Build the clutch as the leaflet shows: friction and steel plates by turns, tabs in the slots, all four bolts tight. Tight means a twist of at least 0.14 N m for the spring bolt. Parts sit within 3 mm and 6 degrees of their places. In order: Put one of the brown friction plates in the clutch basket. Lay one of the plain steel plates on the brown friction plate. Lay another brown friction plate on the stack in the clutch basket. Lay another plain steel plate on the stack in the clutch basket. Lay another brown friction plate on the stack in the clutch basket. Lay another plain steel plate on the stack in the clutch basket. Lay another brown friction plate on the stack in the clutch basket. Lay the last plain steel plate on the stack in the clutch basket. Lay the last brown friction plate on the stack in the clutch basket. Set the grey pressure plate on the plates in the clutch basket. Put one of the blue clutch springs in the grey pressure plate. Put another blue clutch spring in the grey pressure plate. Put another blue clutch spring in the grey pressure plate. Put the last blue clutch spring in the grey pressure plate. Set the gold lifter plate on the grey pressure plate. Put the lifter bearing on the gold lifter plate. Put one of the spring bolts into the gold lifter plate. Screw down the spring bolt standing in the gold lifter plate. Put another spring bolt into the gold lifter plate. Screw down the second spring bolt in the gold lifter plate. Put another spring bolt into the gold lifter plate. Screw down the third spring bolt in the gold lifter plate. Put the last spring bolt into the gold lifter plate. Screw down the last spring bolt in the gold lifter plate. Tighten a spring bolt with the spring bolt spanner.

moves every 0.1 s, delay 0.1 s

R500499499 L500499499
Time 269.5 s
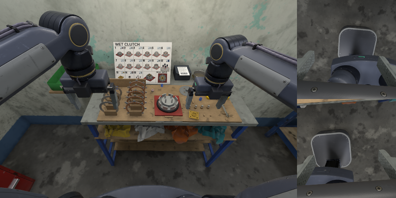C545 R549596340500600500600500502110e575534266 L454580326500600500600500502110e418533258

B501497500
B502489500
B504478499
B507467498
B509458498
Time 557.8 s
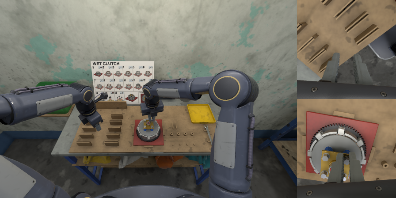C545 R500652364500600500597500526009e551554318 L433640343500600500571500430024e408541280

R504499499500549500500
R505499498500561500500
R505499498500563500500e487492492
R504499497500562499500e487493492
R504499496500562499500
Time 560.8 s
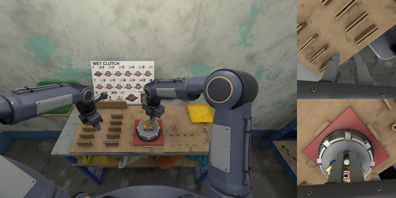C545 R502652364500600500574500433009e545550314 L433639343500600500571500430024e408541280

R502499495500561500500
R502499496500554500500
R501499496500545500515
R501499497500528500505
R501499498500507499500
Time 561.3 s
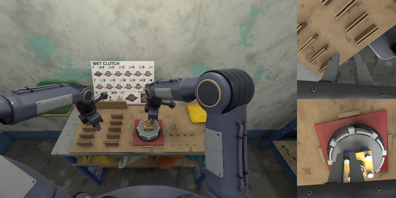C545 R503652362499600500483500401009e537547309 L433639343500600500571500430024e408541280

R501499500500479499500
R501499502500456500500
R501500503500446500500
R499500502500447500500e517508511
R498501500500455500500
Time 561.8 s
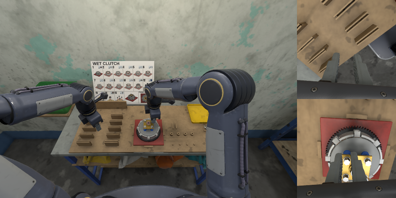C545 R503652363500600500525500403014e540548311 L433639343500600500571500430024e408541280

R499501500500464500486
R499501499500479500500
R500500499
hold
hold
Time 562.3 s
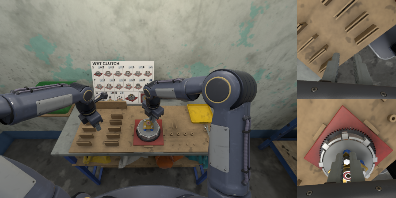C545 R502653363500600500571500429009e544550314 L433639343500600500571500430024e408541280

hold
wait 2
R501499498500512500500
R502499498500525500500
R502499498500532500500
R502499498500533500500
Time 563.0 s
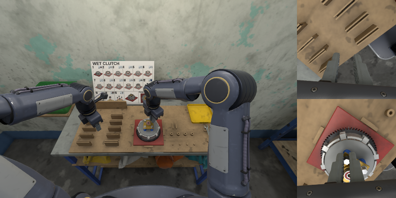C545 R502653363500600500557500418009e543549313 L433639343500600500571500430024e408541280

R501499497500533500500
R501499497500530500500
R501499498500520500500
hold
hold
